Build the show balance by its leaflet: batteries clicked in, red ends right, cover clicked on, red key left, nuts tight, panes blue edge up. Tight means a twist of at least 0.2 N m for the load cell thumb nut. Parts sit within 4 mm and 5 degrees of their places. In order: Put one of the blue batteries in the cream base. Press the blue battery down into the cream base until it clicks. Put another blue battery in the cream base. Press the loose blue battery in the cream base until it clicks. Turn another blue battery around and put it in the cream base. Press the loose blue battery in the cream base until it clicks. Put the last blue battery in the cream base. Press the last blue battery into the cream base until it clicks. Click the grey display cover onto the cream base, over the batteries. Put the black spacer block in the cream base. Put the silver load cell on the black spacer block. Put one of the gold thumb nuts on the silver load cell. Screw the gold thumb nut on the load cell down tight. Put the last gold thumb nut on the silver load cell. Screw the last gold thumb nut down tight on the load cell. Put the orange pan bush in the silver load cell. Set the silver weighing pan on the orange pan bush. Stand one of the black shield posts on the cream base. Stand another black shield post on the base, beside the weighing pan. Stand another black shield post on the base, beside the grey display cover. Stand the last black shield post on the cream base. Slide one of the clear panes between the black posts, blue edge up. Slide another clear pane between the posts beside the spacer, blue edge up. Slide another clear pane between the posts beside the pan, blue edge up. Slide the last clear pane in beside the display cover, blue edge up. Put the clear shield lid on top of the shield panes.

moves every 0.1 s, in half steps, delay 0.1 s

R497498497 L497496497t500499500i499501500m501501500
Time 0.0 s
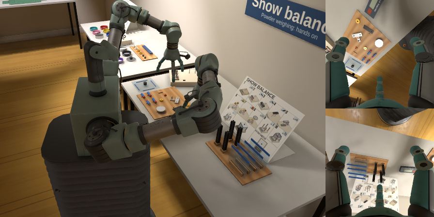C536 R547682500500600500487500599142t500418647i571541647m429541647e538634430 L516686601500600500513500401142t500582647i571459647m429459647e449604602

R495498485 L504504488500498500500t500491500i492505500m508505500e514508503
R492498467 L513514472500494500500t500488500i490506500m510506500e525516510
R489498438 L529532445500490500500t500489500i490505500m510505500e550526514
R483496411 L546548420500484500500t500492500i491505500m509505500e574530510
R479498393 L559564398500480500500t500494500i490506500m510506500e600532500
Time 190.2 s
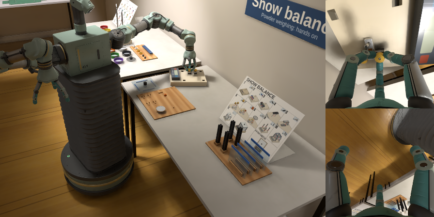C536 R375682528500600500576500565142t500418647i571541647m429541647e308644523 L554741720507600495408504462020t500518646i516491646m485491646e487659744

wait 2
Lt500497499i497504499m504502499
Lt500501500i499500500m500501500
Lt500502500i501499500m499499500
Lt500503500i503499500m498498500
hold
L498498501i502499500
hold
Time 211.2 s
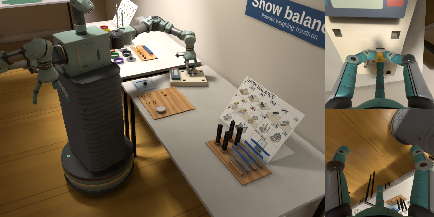C536 R375682528500600500576500565142t500418647i571541647m429541647e308644523 L554741720507600495463507592020t500518646i515490645m484492646e485665745

L498496501510646492500i495506498m506502498
L498496501510646492500i495506497m507503497e504500499
L497496499510644492500
L499496498510644492500
L497498499510646492500i494509496m508497497
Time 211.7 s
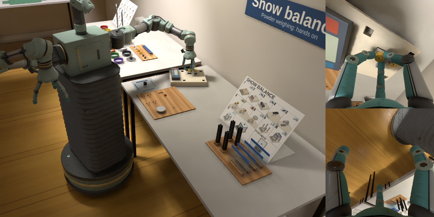C536 R375681528500600500576500565142t500418647i571541647m429541647e308644523 L554741720507600494563500577020t500518646i515489646m484495646e486664745

L497498499510646492500
L498496501510646492500i494508497e503494497
L499498503510646492500
L499498503509646490500t500493497i497514496m505500498
L501498504509646490500i496511497m504503498e498500501
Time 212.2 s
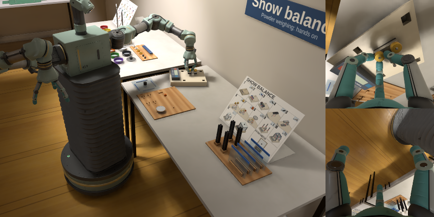C536 R375682527500600500576500565142t500418647i571541647m429541647e308644523 L553741720506600494598493481020t500519647i510482645m487491644e486662744

L501496504509646490500i499513498
L504496505509642490500i503515499m502503499
L503496503509626490500i505513500
L503496503506604492500
L504496501504566494500
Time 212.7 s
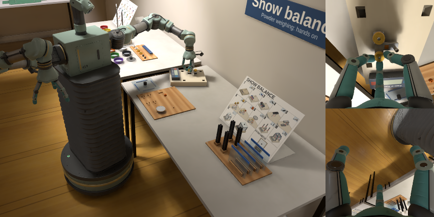C536 R375682527500600500576500565142t500418647i571541647m429541647e308644523 L553741720506600495538493408018t500518647i508484645m487492644e486661744

hold
hold
Li504513499
hold
hold
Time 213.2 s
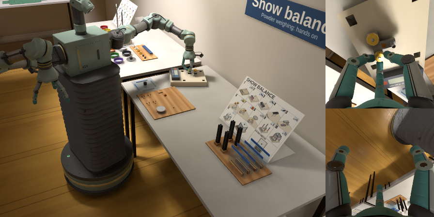C536 R375682528500600500576500565142t500418647i571541647m429541647e308644523 L553741720506600495525494403018t500518647i508484645m487492645e486660744

Lt500496498i501504499m502501499
Lt500499500i500499500m501500500
Lt500502500i501499500m499499500
Lt500503500i503500500m498499500
Lt500504500i504500501m498499500
Li504500500
Lm499500499
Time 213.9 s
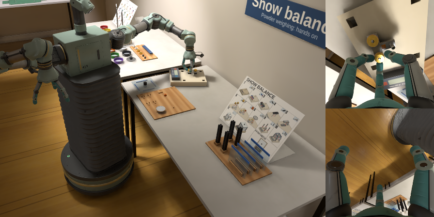C536 R375682527500600500576500565142t500418647i571541647m429541647e308644523 L554741720507600495525493403026t500522647i511482645m483490645e487660744

hold
L498494501501500502500
L498490501501500504500
L498492501505500509500
L500498500508500512500m501500500
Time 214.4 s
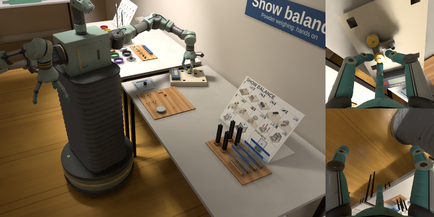C536 R375682528500600500576500565142t500418647i571541647m429541647e308644523 L554740720505600496525495403028t500523647i513482645m482490644e488660743

L499502498508500512500t500494500i503509502m503502502
Lm506504502
Lt500494499i501508501m499499501
Lt500496500i501503500m499499500
Lt500491496i491507495m510505495
Lt500486493i483511490m518510491
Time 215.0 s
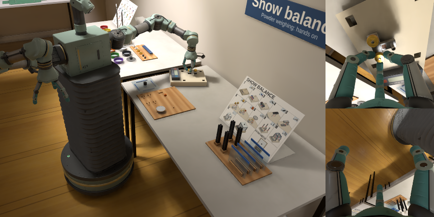C536 R375682528500600500576500565142t500418647i571541647m429541647e308644523 L554741720499600500525500403021t500517647i515489647m483490646e490661741

L498498501i484511491m516509492
L498500501t500486493i483512490m517510491
L498500501500514500500
L498500501500538500500
L498500501500570500500t500485492i481513488m519510489
L498500501499598498500t500483490i480516486m522511486e502502499
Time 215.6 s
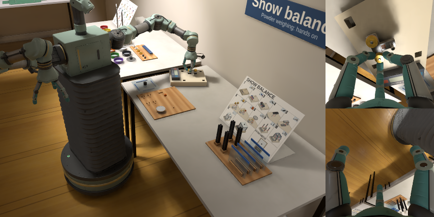C536 R375682527500600500576500565142t500418647i571541647m429541647e308644523 L554741720499600500513500401019t500516646i513488646m484493646e491661741

L498498501499606498500t500481489i479518484m526510484
L496498501500596500500i481519485m528507484
L496498501500570500500i484521486m530503484
Li486523487m531501485
Li486525486m529498486
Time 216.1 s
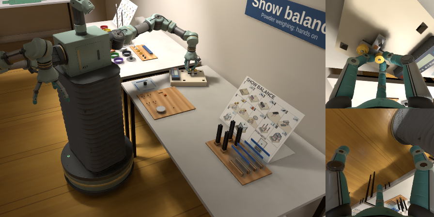C536 R375682527500600500576500565142t500418647i571541647m429541647e308644523 L554741720499600500451500413018t500515646i508484645m483500644e491661741

Li487527486m529497487
L501498502500502500500i487528485m529496487
hold
Lt499481490i488529485m530494486
L500498500500504500500
L500498500500518500500t499481490i488531484m530493486
L502498499499534498500
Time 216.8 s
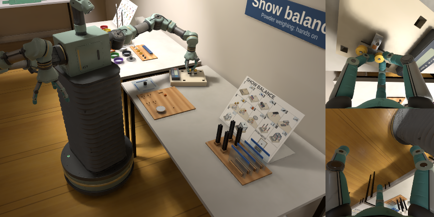C536 R375682527500600500576500565142t500418647i571541647m429541647e308644523 L554741720499600500447500415017t500516646i509485645m484497645e491660741

L502498499499544498500t499481489i488531484
L501498497500544500500t499480489i488531484m525502487
L499498496498532501500t499479489m520507488
Li488528484m501513498
L495500498t499478488i487523486m503519494
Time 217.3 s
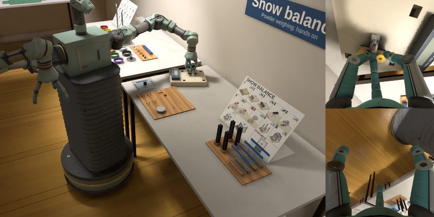C536 R375682527500600500576500565142t500418647i571541647m429541647e308644523 L555741720500600500427500431017t500518647i512491645m504485639e491660741

Lt499478488i487524486m502517495
Lt499477487i485517487m503518494
Li486503493m497515498
Lt500489495i498498500m500506499
Lt500501500i504495503m500501500
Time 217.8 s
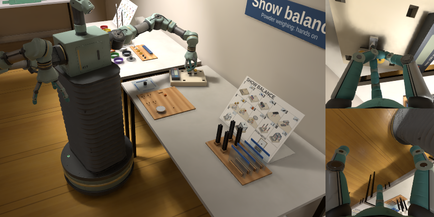C536 R375682527500600500576500565142t500418647i571541647m429541647e308644523 L554741720500600499426499432014t500516646i509511638m508487636e491660741

Lt500503500i505495503m498500500
Lt500504500i506494504m496500501
Lt500504500i507493504m495499501
Li507493504m495499502
Li505494502m494499502
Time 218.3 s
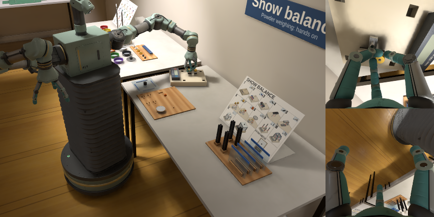C536 R375682527500600500576500565142t500418647i571541647m429541647e308644523 L554741720500600499426499432020t500521646i517505641m507486635e491660741

Lm494498503
Li501499500m493498503
Li500501500m493498504
L496494501499488498500i499501500
L496490501496468495500m494499505e491502510
L496486501493438492500m494499505e479502518
